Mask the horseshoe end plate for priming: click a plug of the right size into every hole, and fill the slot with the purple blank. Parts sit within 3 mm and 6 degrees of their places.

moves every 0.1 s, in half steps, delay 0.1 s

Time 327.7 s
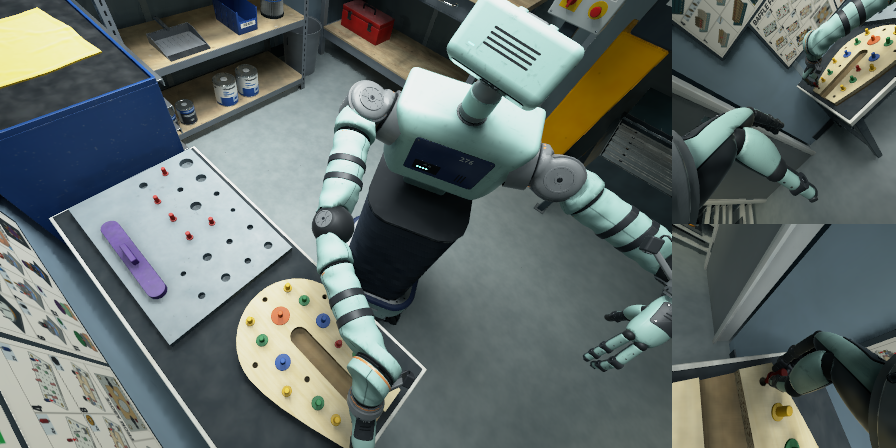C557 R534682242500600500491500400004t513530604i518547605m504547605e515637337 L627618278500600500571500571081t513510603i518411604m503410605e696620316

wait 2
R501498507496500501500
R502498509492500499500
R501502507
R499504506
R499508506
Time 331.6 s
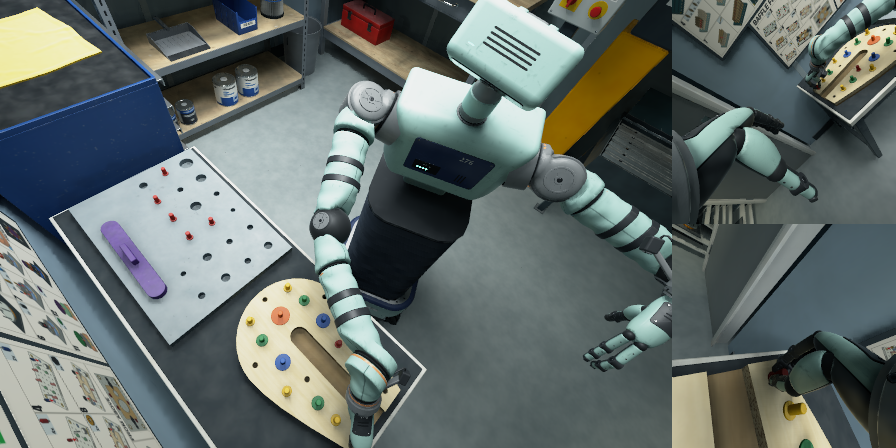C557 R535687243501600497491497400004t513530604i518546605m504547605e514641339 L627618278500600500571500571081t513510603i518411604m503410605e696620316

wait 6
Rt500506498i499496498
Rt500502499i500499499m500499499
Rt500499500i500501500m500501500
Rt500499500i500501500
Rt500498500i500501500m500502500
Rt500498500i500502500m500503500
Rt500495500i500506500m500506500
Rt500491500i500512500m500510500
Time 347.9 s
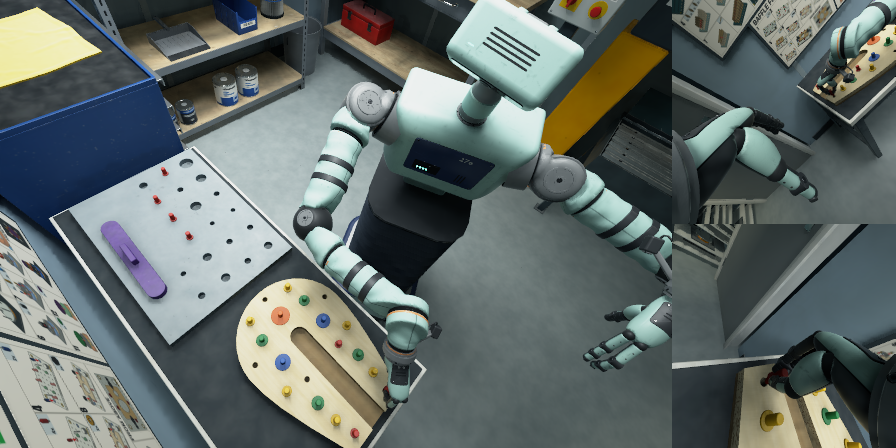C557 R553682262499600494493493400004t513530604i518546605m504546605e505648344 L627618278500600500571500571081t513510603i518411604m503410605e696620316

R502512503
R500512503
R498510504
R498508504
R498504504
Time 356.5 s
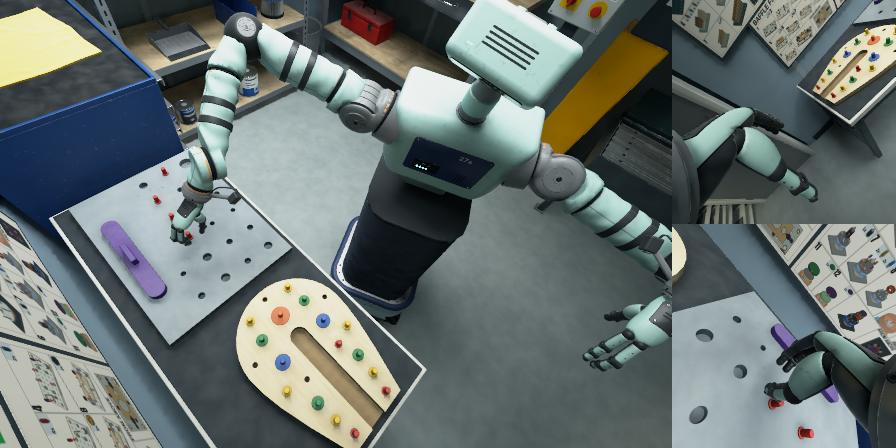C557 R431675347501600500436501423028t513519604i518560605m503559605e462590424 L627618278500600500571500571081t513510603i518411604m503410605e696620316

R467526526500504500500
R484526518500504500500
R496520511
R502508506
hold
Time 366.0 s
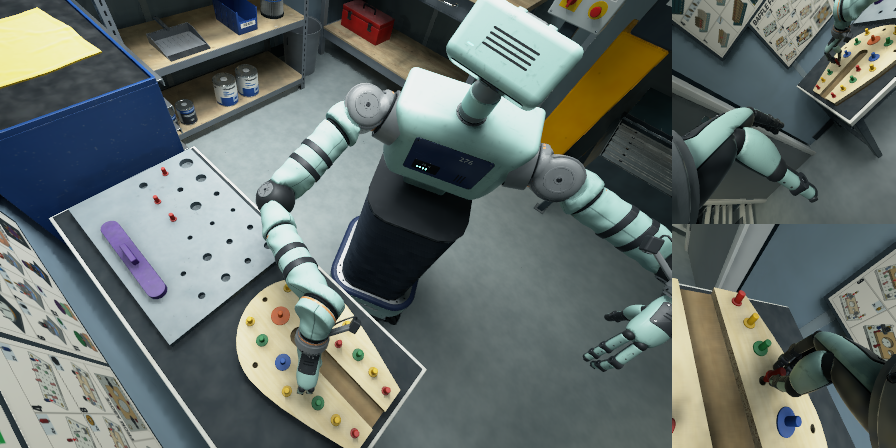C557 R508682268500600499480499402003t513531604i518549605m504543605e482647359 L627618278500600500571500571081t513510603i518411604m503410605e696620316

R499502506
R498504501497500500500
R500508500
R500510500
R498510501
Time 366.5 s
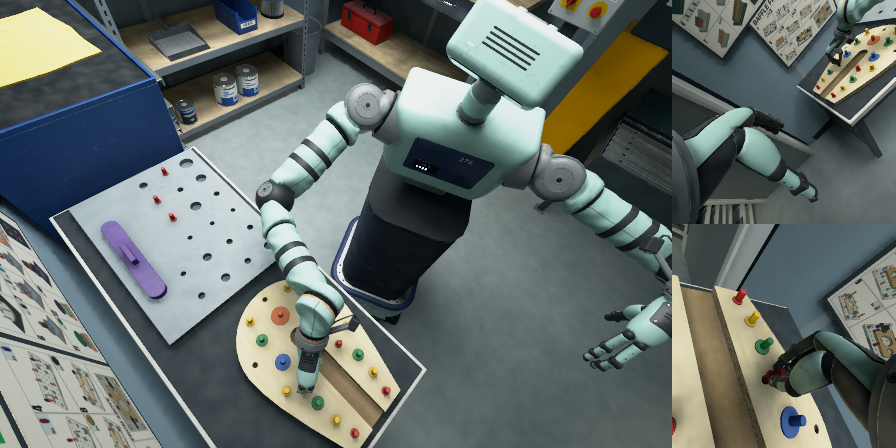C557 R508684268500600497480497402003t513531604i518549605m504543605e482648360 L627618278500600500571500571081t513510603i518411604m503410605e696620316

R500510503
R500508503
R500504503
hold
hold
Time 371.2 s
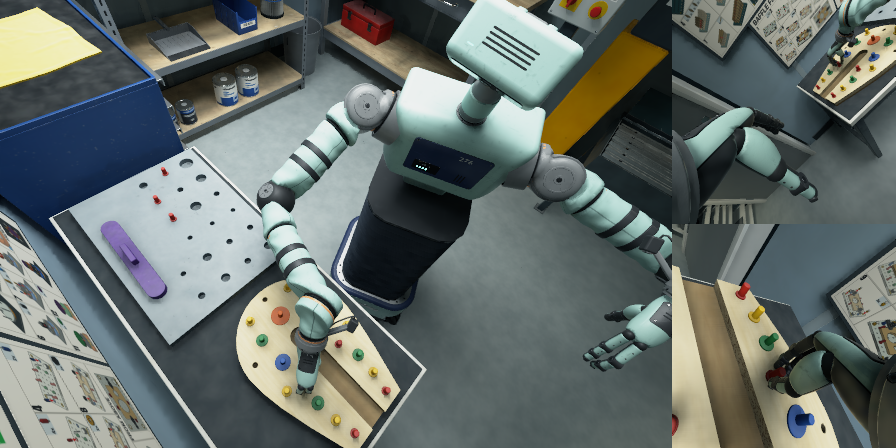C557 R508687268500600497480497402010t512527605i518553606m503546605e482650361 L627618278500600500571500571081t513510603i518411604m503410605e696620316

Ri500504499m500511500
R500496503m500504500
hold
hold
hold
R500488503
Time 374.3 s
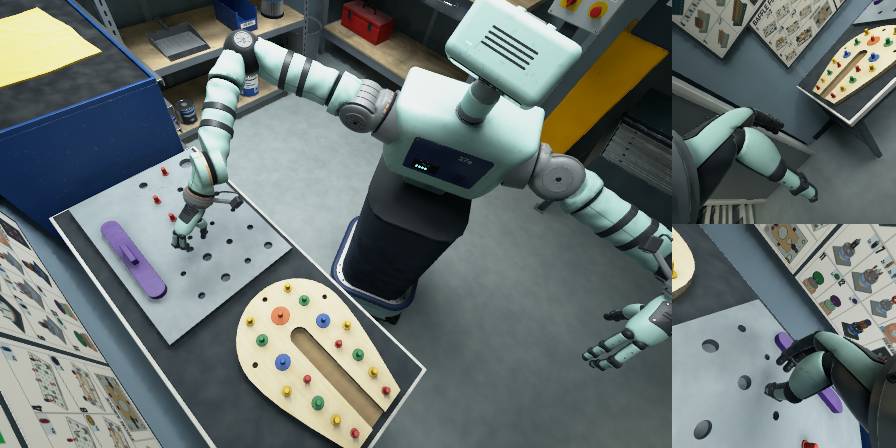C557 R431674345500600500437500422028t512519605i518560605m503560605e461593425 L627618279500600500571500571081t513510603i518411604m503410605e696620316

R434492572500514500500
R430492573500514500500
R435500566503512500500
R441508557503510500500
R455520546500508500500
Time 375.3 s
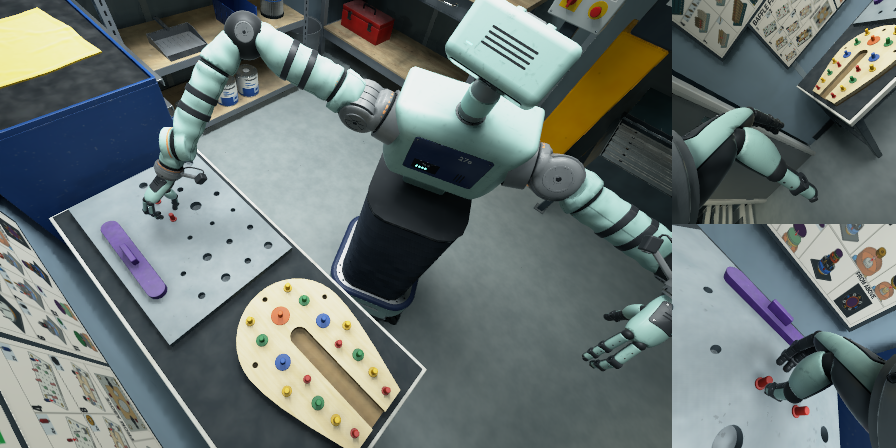C557 R408682366501600500427501432028t512519605i518560605m503560605e462590425 L627618278500600500571500571081t513510603i518411604m503410605e696620316

hold
hold
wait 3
R504494502
hold
hold
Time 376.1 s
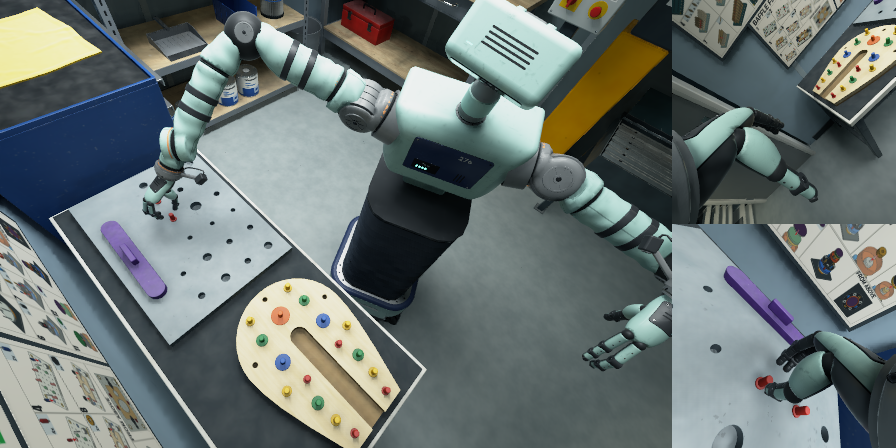C557 R408682366501600500427501432028t512519605i518560605m503560605e462590425 L627618278500600500571500571081t513510603i518411604m503410605e696620316

hold
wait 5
R502500503
R502506503
R502512503
R502514506
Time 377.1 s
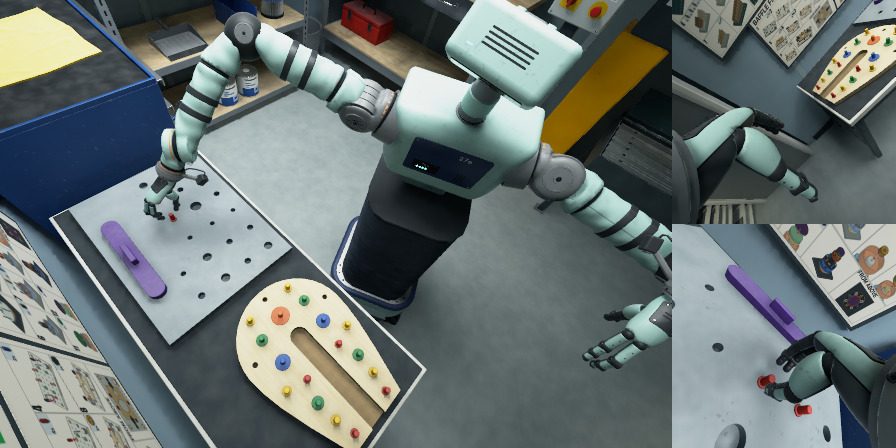C557 R408683366501600500427501432028t512519605i518560605m503560605e461591425 L627618278500600500571500571081t513510603i518411604m503410605e696620316

R501516504
R501514502
R502510503
R502506503
hold
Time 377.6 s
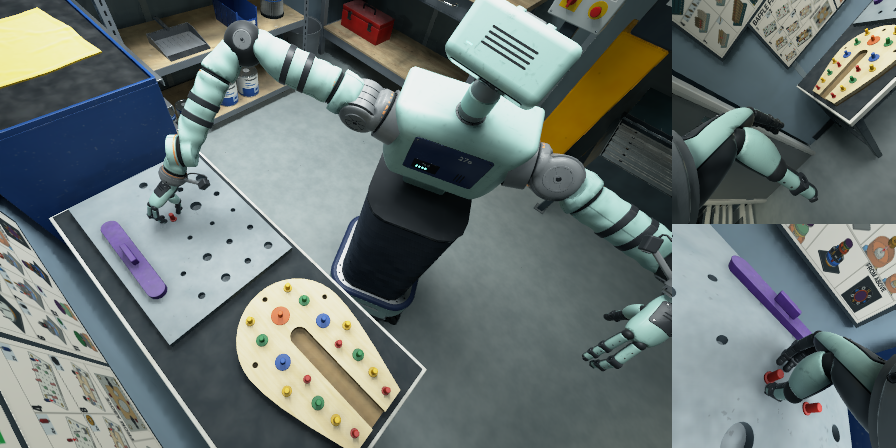C557 R408688367501600500427501432028t512519605i518560605m503560605e460597427 L627618278500600500571500571081t513510603i518411604m503410605e696620316

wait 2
Rt500507500i499496501m500496501
hold
Ri500495500m500496500
Rt500506500i500493500m500494500
Rt500505500i500493500m500494500
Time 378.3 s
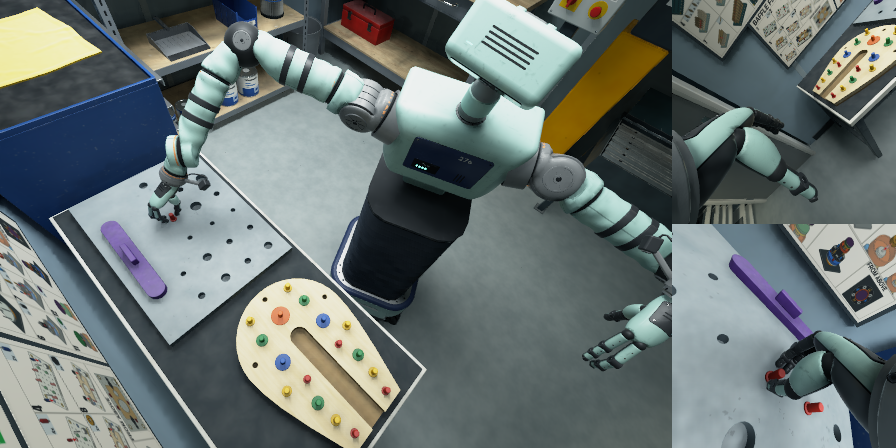C557 R408688367501600500427501432018t512525605i518556606m503556606e460597428 L627618278500600500571500571081t513510603i518411604m503410605e696620316

Rt500506500i500494500m500495500
Rt500506500i500493500m500494500
Rt500501499i500497499m500494499
Ri500498499m500494500
Rm500495500
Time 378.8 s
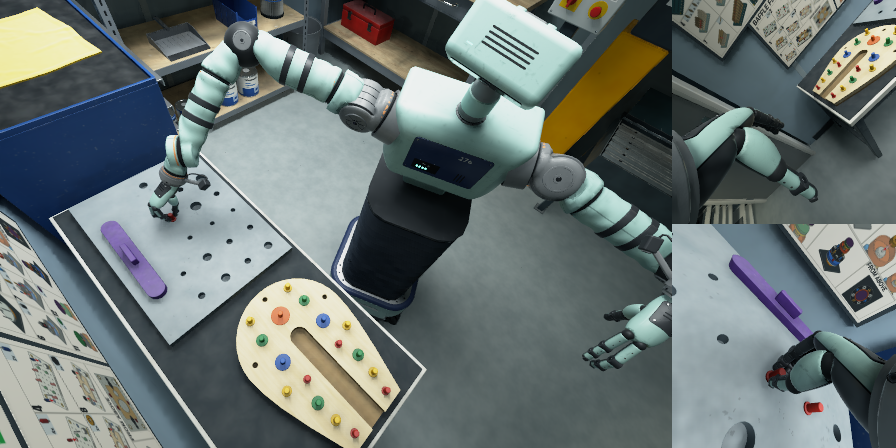C557 R408688367501600500427501432006t512530606i518549607m503547605e460597427 L627618278500600500571500571081t513510603i518411604m503410605e696620316

Rt501508499i500494499m500500499
Rt501512497i499491498m500500499
Rt501510498i499492498m500501499
hold
Rm501499499
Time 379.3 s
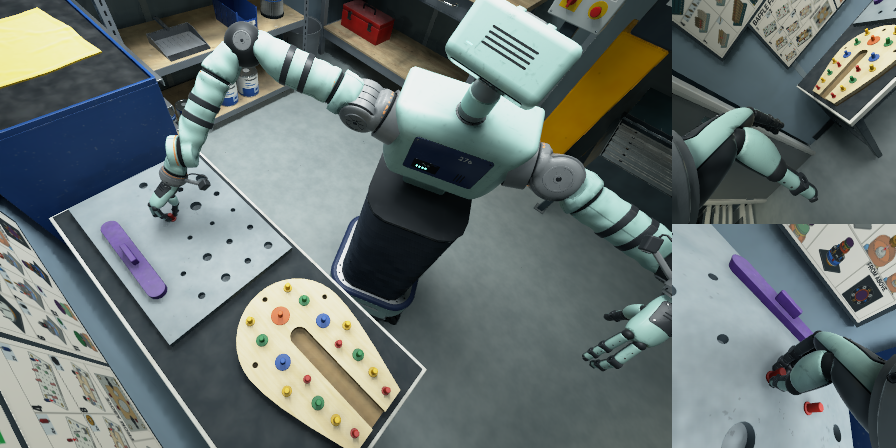C557 R408688367501600500427501432004t512530605i518549607m503546605e460597428 L627618278500600500571500571081t513510603i518411604m503410605e696620316

hold
R501494502m500498499
R501488502
R503484500t502509497
R503482500
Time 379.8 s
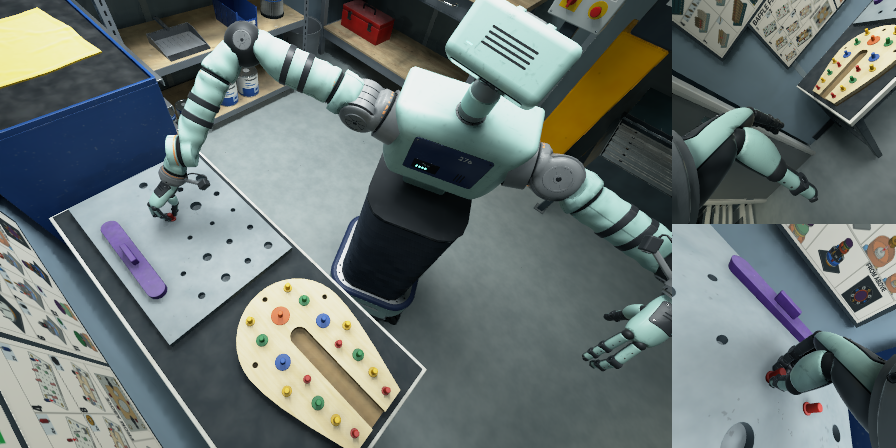C557 R408687367501600500427501432004t512530605i518549607m503546605e460595427 L627618278500600500571500571081t513510603i518411604m503410605e696620316

R501476502i500492497
R501470504t502509497e506480495
R506464501
R512454493t502510497i499492497
R520450480500496500500
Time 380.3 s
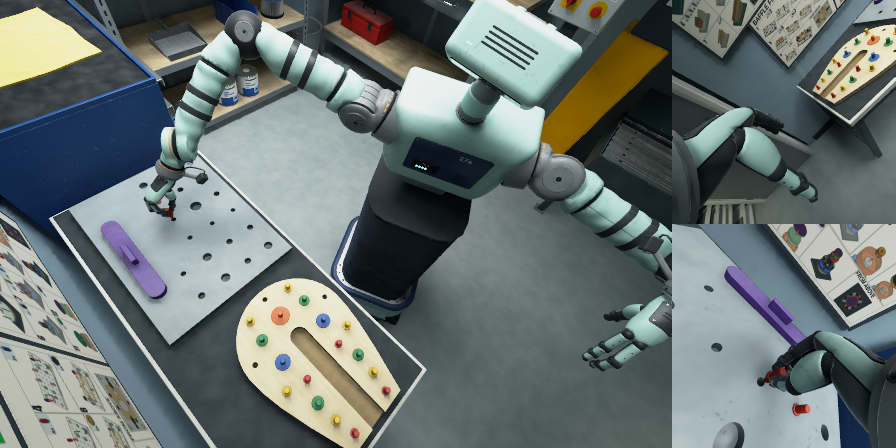C557 R409680366501600500427501432003t512531605i519548606m503546605e463587425 L627618279500600500571500571081t513510603i518411604m503410605e696620316

R535456460500492500500i498491497
R547468443500490500500
R555484431500490500500t503510497
R560496425500488500500
R561496422499488498500
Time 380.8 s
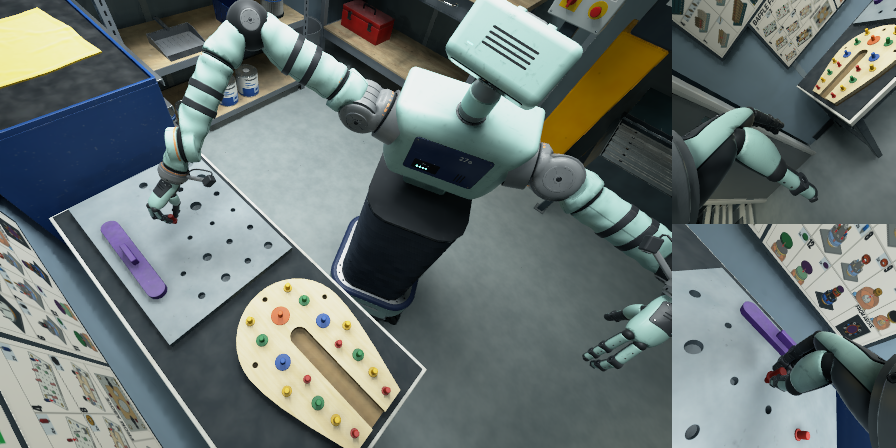C557 R420672352500600501432501426003t512531605i518549606m503546605e462588424 L627618278500600500571500571081t513510603i518411604m503410605e696620316

R559494423499488498500e463638524
R559494423498488501500
R561494422498486501500
R561494419500486500500
R564496419500488500500
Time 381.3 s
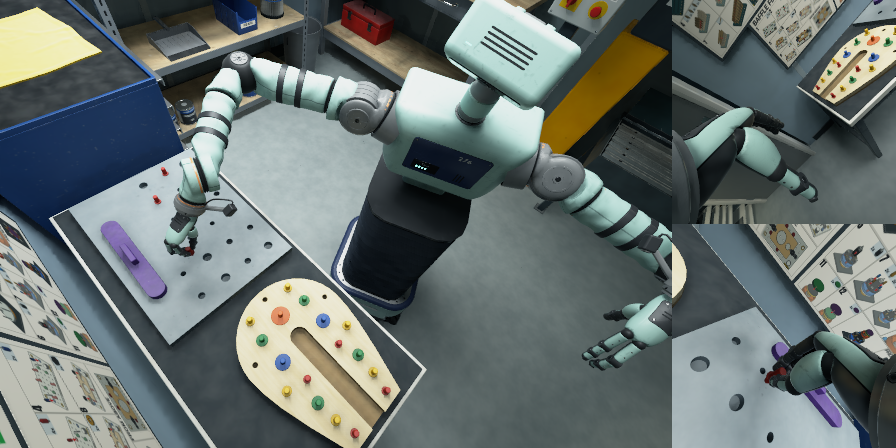C557 R436671329500600501442501419003t512531605i518549606m503546605e455619420 L627618279500600500571500571081t513510603i518411604m503410605e696620316

R563496425498488501500
R561498429498488501500
R558498431499486498500
R556496428499486498500
R555494421498488501500
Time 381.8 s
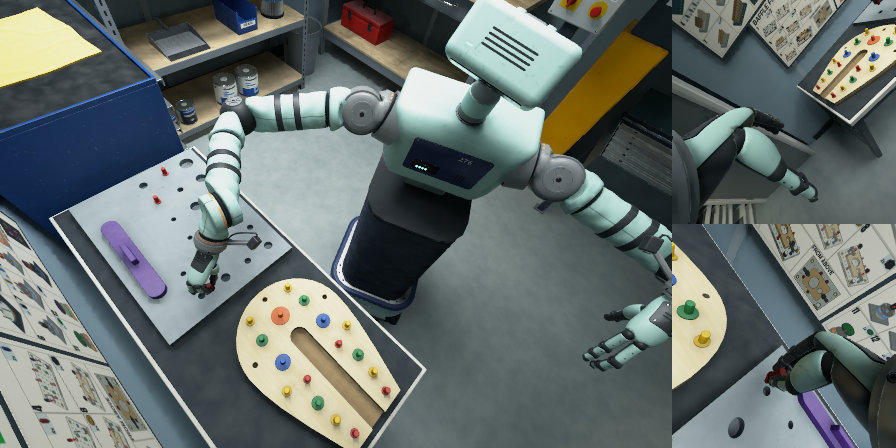C557 R451671310500600501451501413003t512531605i518549606m503546605e456630405 L627618278500600500571500571081t513510603i518411604m503410605e696620316

R558494419498488501500
R561498422499488498500
R559502426497488500500
R557504427498488501500
R552510434498490501500
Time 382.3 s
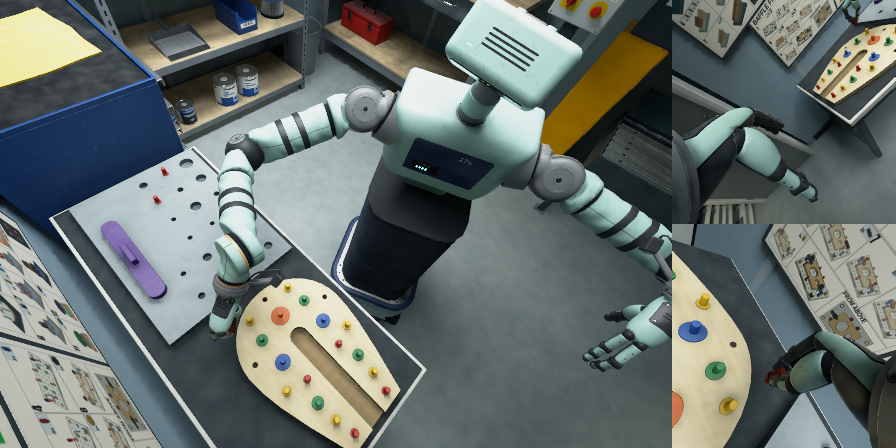C557 R467671288501600501462501408003t512531605i518548606m503546605e463638382 L627618278500600500571500571081t513510603i518411604m503410605e696620316

R544522445497492500500
R532530462497494500500
R516534482
R506532495500498500500
R501522502
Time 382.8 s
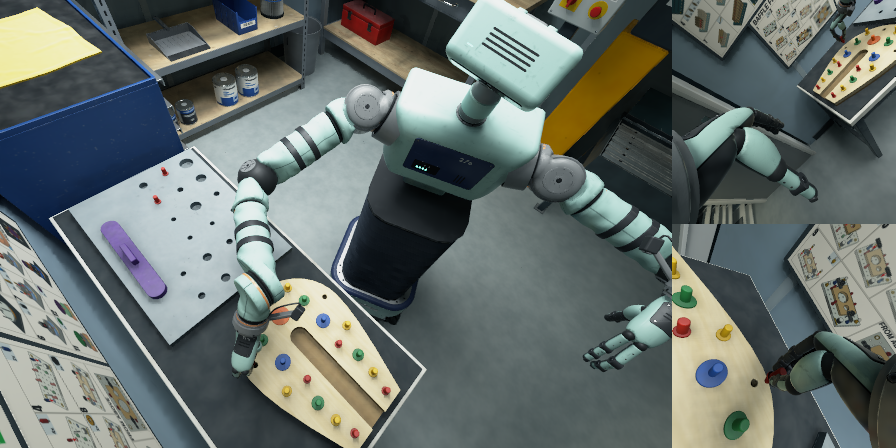C557 R478678274500600501468501405003t512531605i518548606m503546605e471642369 L627618278500600500571500571081t513510603i518411604m503410605e696620316

R501512504
R501504504
hold
hold
hold
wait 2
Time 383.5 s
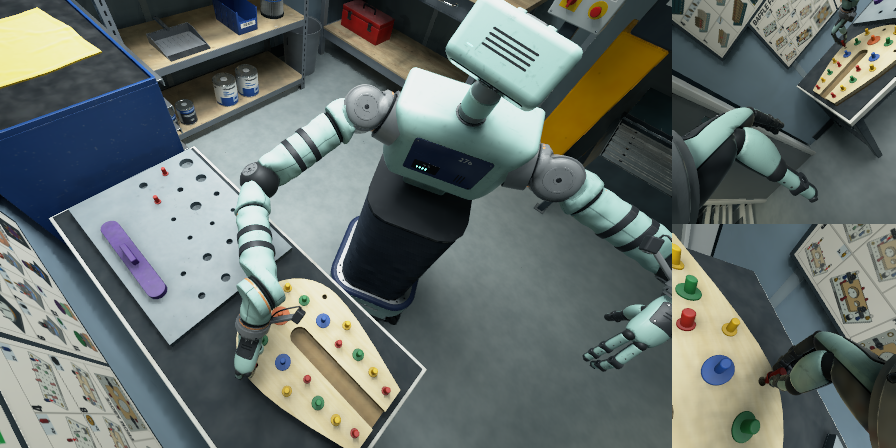C557 R478682274500600501469501405003t512531605i518548606m503546605e472644369 L627618278500600500571500571081t513510603i518411604m503410605e696620316

R498498501
hold
R500496503
hold
hold
Rt501509497
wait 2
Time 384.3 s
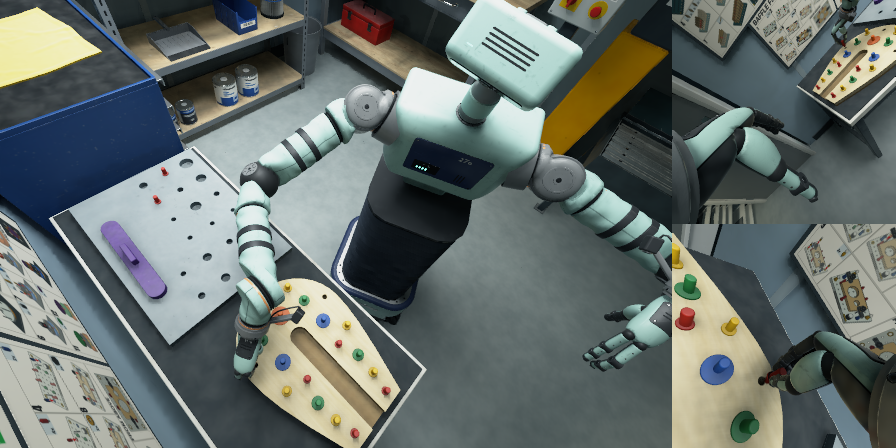C557 R478682274500600501469501405003t512531605i518548606m503546605e472644369 L627618278500600500571500571081t513510603i518411604m503410605e696620316

hold
hold
R502498506495500497500
R503500508489500493500
R502500506491500495500
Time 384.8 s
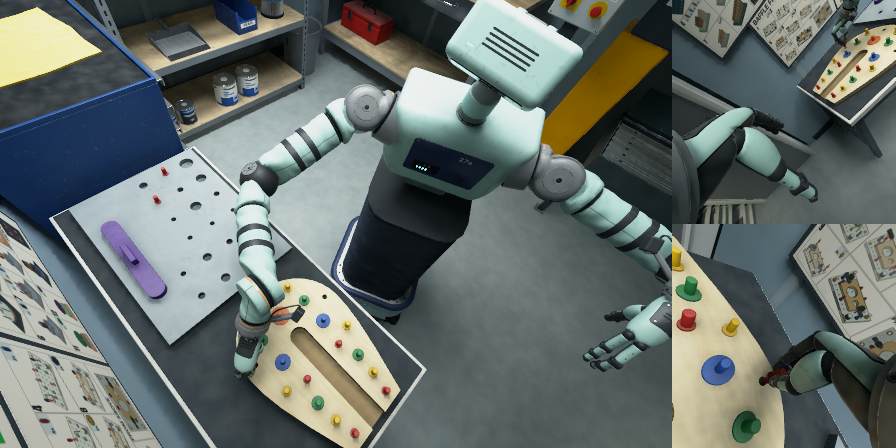C557 R478682274502600498469499405003t512531605i518548606m503546605e471644370 L627618278500600500571500571081t513510603i518411604m503410605e696620316

R501500504495500497500
R501502504
R501504502
R502506499
R500508500
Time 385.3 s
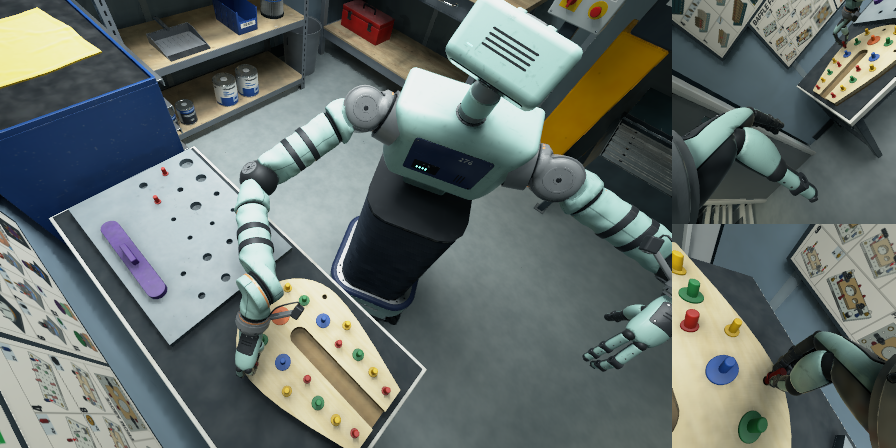C557 R478684274504600495469496405003t512531605i518548606m503546605e471646372 L627618278500600500571500571081t513510603i518411604m503410605e696620316

R500508503
R498510504
R500508503
hold
R500500503
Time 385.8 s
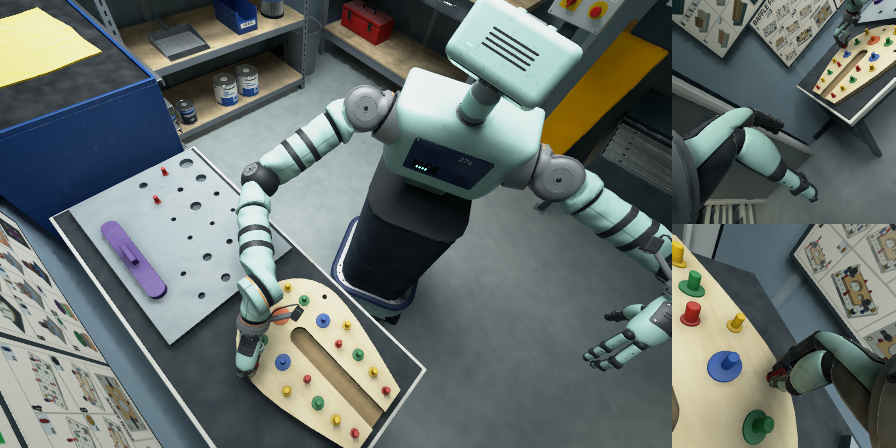C557 R478687274504600495469496405003t512531605i518548606m503546605e472648372 L627618278500600500571500571081t513510603i518411604m503410605e696620316

hold
hold
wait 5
R500500503
R500504503
R500506503
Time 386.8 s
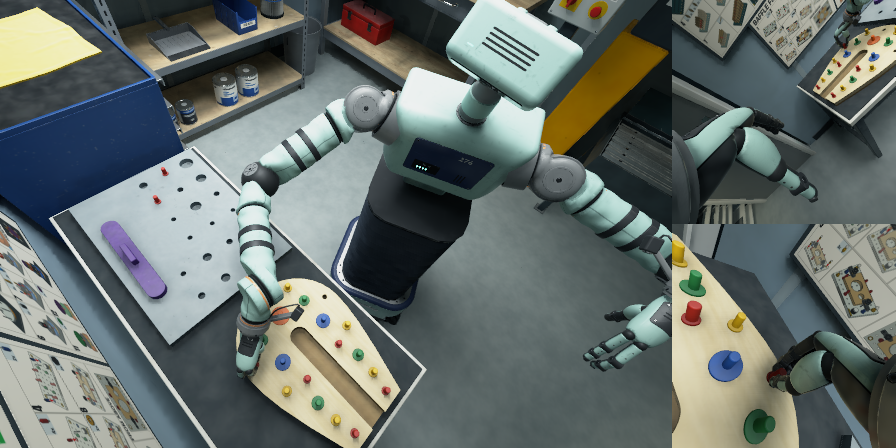C557 R478687274504600495469496405003t512530605i518548606m503545604e472648372 L627618278500600500571500571081t513510603i518411604m503410605e696620316

R500508503
hold
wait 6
R498502501
R498498501
R500496503
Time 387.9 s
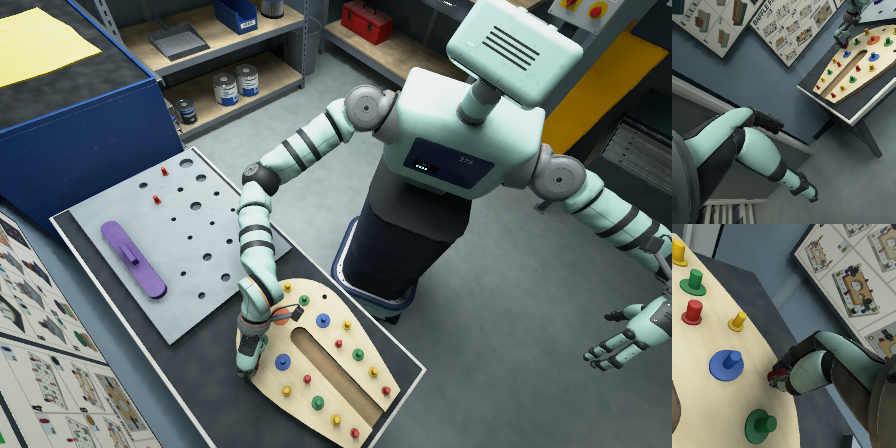C557 R479687274504600494469496405003t512530605i518548606m503545604e472648372 L627618278500600500571500571081t513510603i518411604m503410605e696620316

R500494503
hold
R500492503
hold
hold
hold
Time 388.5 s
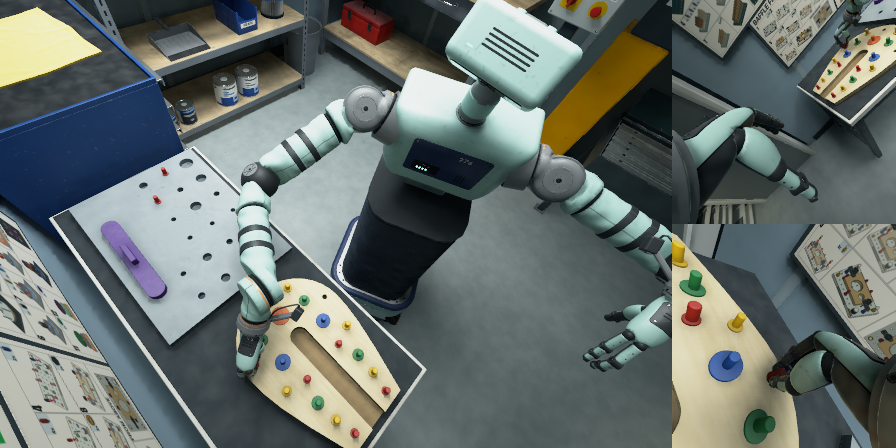C557 R478687274504600495469496405004t512530605i518548606m503546605e471648372 L627618278500600500571500571081t513510603i518411604m503410605e696620316

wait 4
Rt502508498i500492497
Rt501503499i500497499m500499500
Rt500499500i500501500m500501500
Ri499502500
Rt500498500i499502500m500502500
Rt500498500i500502500m500503500
R501498502t500495500i500505500m500506500
Rt500491500i500510499m500511500
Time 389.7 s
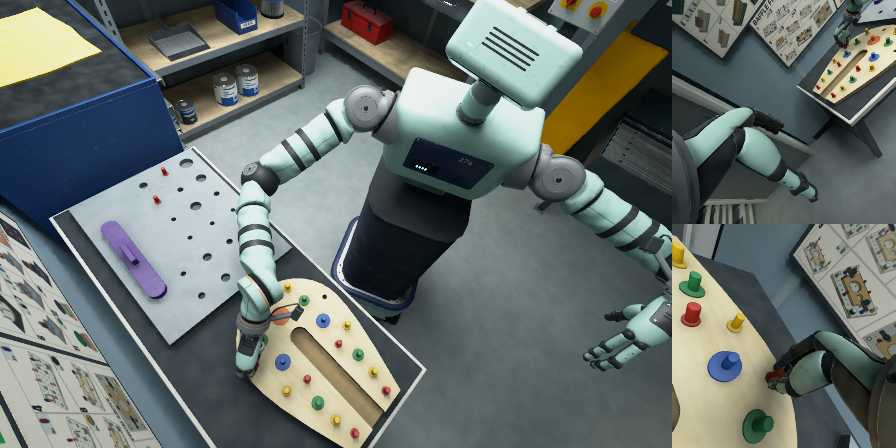C557 R478686274504600495469496405011t512527605i518552606m503550605e471648372 L627618278500600500571500571081t513510603i518411604m503410605e696620316

Rm500510500
Rt501495499i500505499
hold
Rt501499500
hold
hold
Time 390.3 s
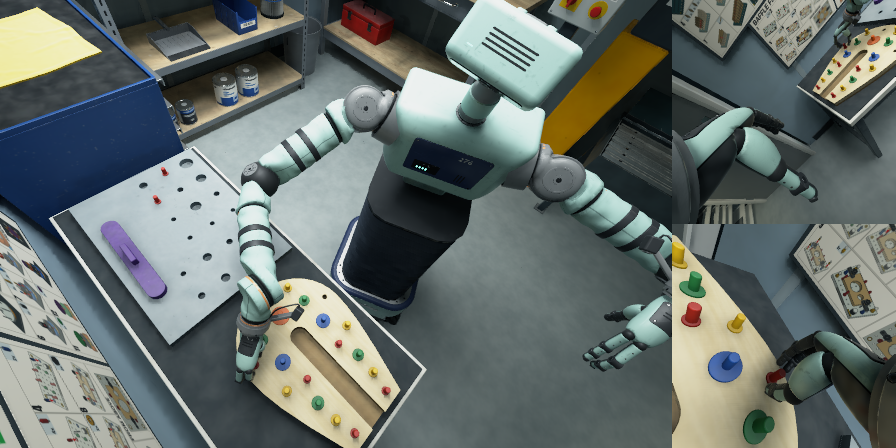C557 R479686274504600495469496405028t513519605i518560605m503559605e472648372 L627618278500600500571500571081t513510603i518411604m503410605e696620316

R500490503
R501480504
R501470504
R498460504
R493454513500502500500
R482454529500506500500
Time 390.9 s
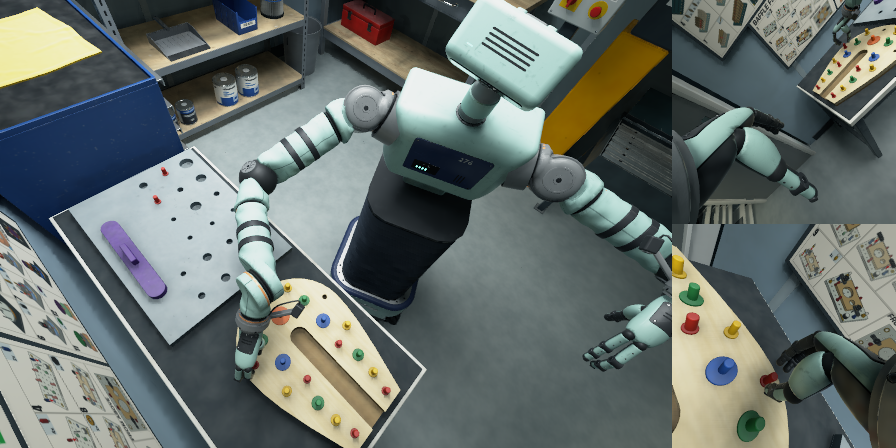C557 R478679275504600495468496405028t513519605i518560605m503559605e469644373 L627618278500600500571500571081t513510603i518411604m503410605e696620316

R463466550500508500500
R448480566503510500500
R441492577503512500500
R436498581502512499500
R438498582503512500500
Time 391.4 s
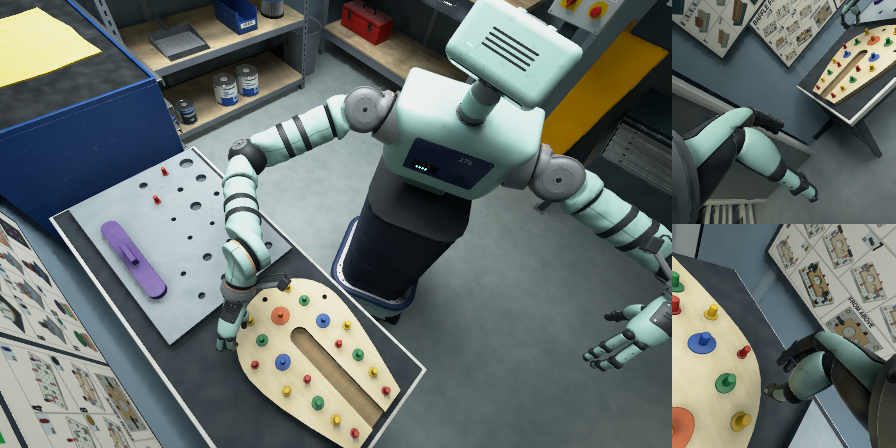C557 R466674291503600495460496408028t513519605i518560605m503559605e460639390 L627618278500600500571500571081t513510603i518411604m503410605e696620316

R439498581503512500500
R437498578503512500500
R434498578503512500500
R434498578503512500500
R436498581503512500500
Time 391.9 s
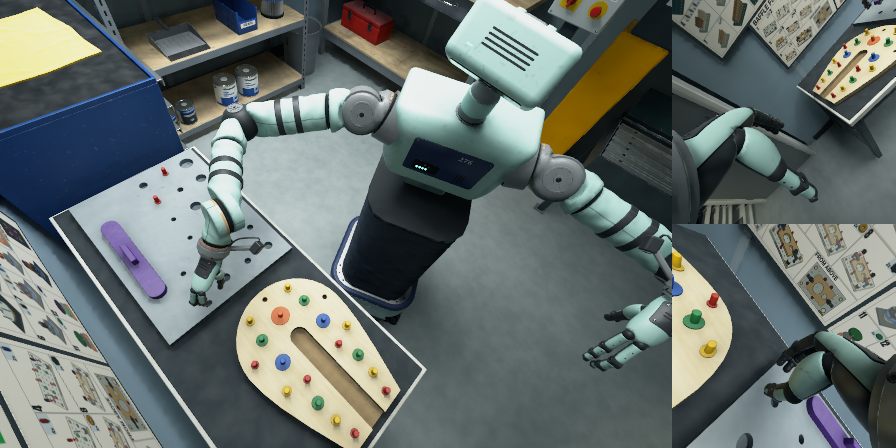C557 R450674311502600496451498413028t513519605i518560605m503559605e456632407 L627618278500600500571500571081t513510603i518411604m503410605e696620316

R436498581501512502500
R438498579501512502500
R443496576503512500500
R444496575503512500500
R439496578503512500500
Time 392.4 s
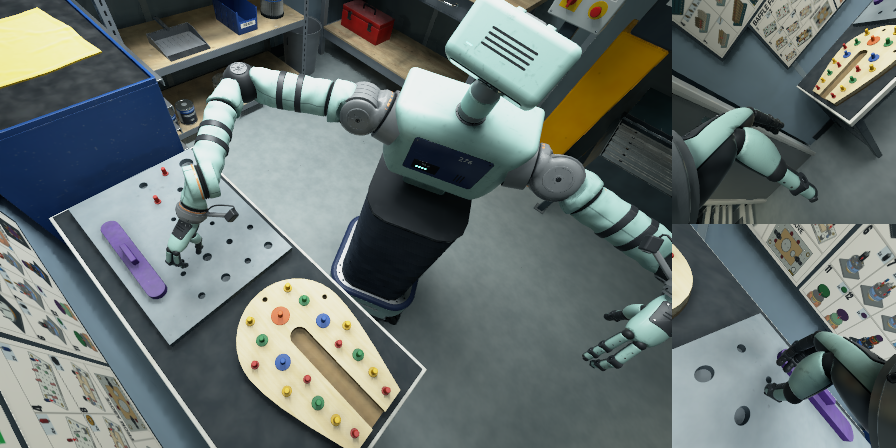C557 R431674334502600497440499420028t513519605i518560605m503559605e457612427 L627618279500600500571500571081t513510603i518411604m503410605e696620316

R438496582503512500500
R439498578503512500500e525384473
R443500576503512500500e523408464
R442496579501512502500e516450482
R441496580501512502500
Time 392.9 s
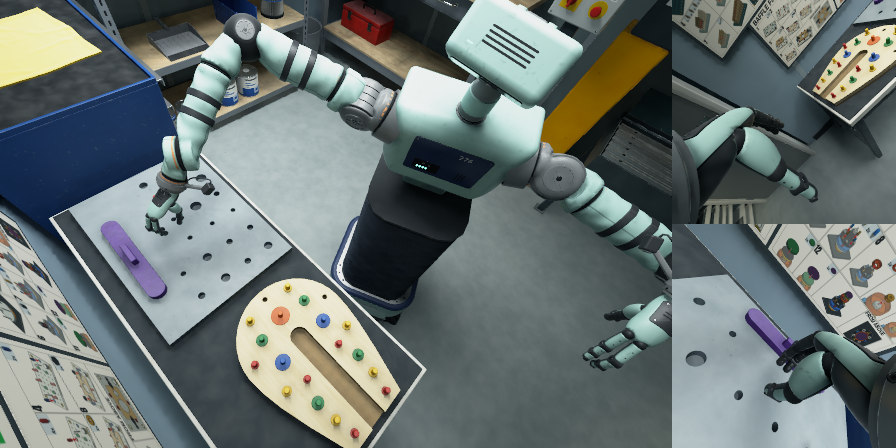C557 R416674353501600499433500426028t513519605i518560605m503559605e462589424 L627618278500600500571500571081t513510603i518411604m503410605e696620316

R440494575503514500500
R442494571503512500500
R449504571503510500500
R456514567501510502500
R466522554501508502500
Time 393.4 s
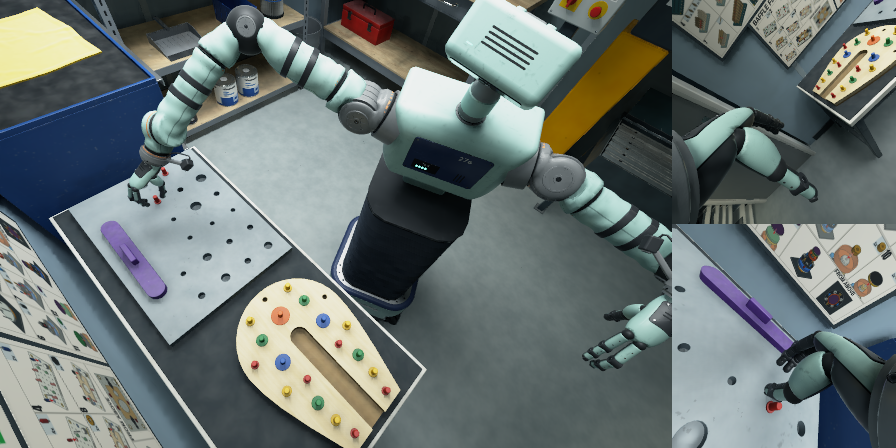C557 R399675372501600500425500434028t513519605i518560605m503559605e462589427 L627618279500600500571500571081t513510603i518411604m503410605e696620316

R477526539
R487524523501502502500
R497520512
hold
R504500505
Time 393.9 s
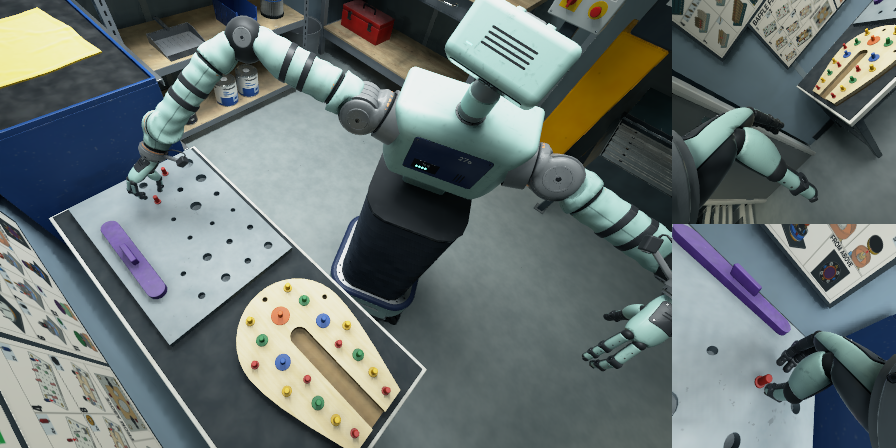C557 R393682381500600500422500437028t513519605i518560605m503559605e460595428 L627618278500600500571500571081t513510603i518411604m503410605e696620316

hold
hold
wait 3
R502494503
hold
hold
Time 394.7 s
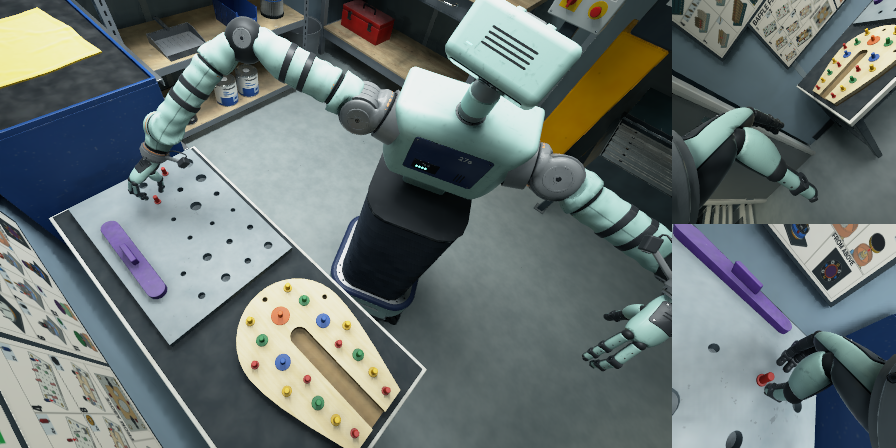C557 R394682381500600500422500437028t513519605i518560605m503559605e461594428 L627618278500600500571500571081t513510603i518411604m503410605e696620316

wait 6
R501500502
R501504502
R501508502
R502512499
R502514499
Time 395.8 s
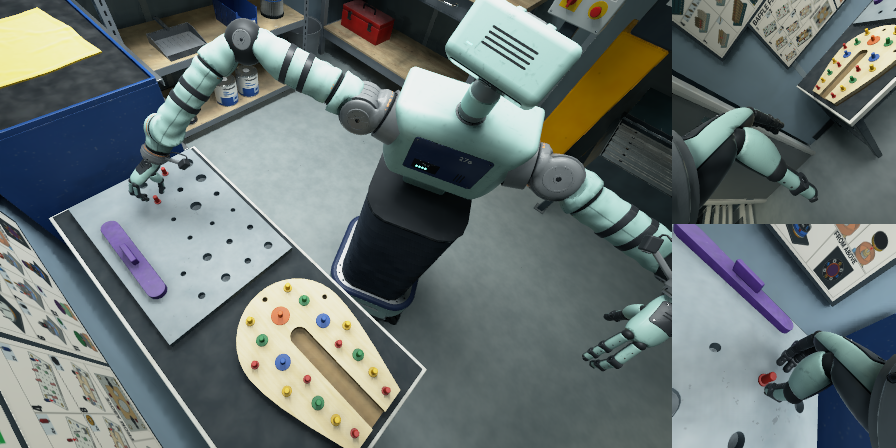C557 R394684381500600500422500437028t513519605i518560605m503559605e460596428 L627618278500600500571500571081t513510603i518411604m503410605e696620316

R500512500
R498506501
R501502502
hold
hold
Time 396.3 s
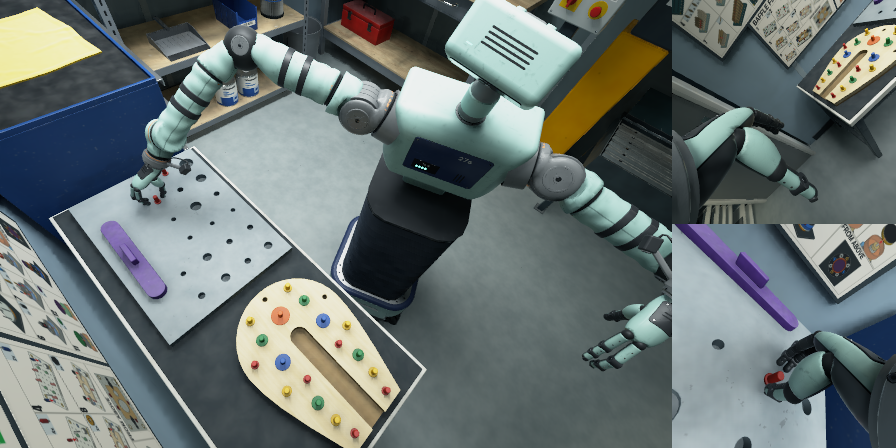C557 R394688380500600500422500437028t513519605i518560605m503559605e459599428 L627618279500600500571500571081t513510603i518411604m503410605e696620316

hold
Rt500506500i500495500m501496500
hold
Rt500506500m500496500
Rt500505500i500495500m500496500
Rt500505500i500495500m500496500
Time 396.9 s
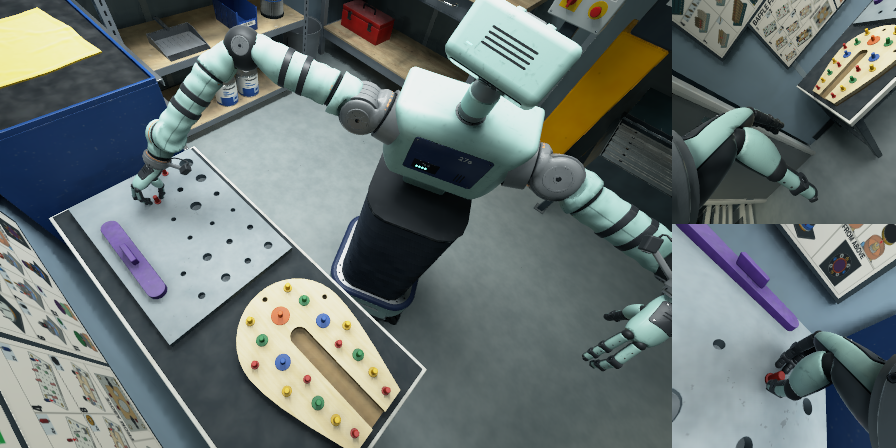C557 R394688380500600500422500437018t513525605i518555605m503555605e459599428 L627618278500600500571500571081t513510603i518411604m503410605e696620316

Rt500505500i500495500m500496500
Rt500505500i500495500m500495500
Rt500505500i500495500m500495500
Rt500501499m500495500
Rt500500499i500500499m500495500
